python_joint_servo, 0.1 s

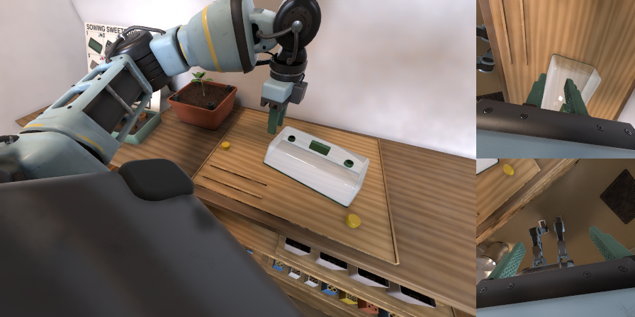R joints 136 32 -59 121 -57 115 -81, 339 -136 271, 0 0 -100, 0 -100 0, 110. L joints 129 47 -80 103 -82 104 -21, 509 246 152, 0 0 -100, 98 22 0, 31. Torso joints 337. Base. Head 46 48. Camera 192 57 416, 47 48 -74, 72 -70 0
right.servo_j([2.376, 0.567, -1.031, 2.110, -0.998, 2.003, -1.410])
right.gripper.move(0.110)
left.servo_j([2.245, 0.828, -1.394, 1.790, -1.430, 1.812, -0.364])
left.gripper.move(0.031)
torso.move(0.337)
base.move(0.000, 0.000, 0.000)
head.move(0.798, 0.831)

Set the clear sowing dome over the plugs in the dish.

right.servo_j([2.376, 0.568, -1.031, 2.111, -0.998, 2.003, -1.410])
left.servo_j([2.240, 0.687, -1.400, 1.667, -1.455, 1.805, -0.380])
